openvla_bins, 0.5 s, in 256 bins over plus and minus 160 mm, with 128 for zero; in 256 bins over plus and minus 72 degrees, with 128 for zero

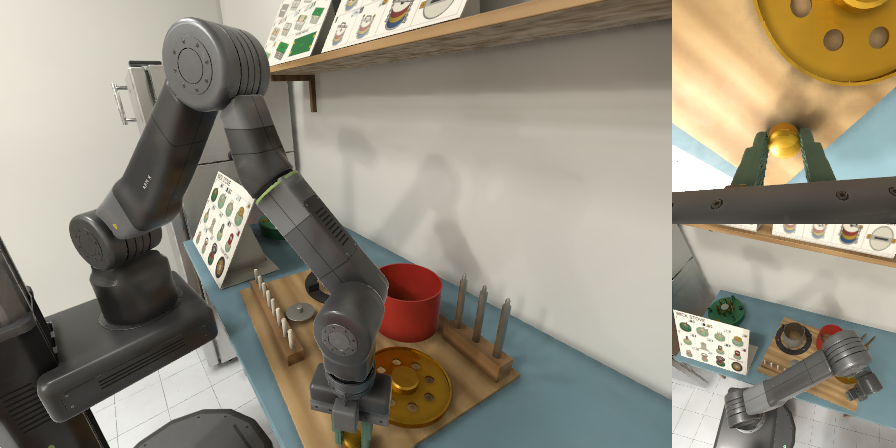R 26 331 478, 4 92 38, 97 6 -25, 31. Base. Camera 520, -4 -92 -39

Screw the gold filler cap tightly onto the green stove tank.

109 61 163 127 112 121 44 128 128 128
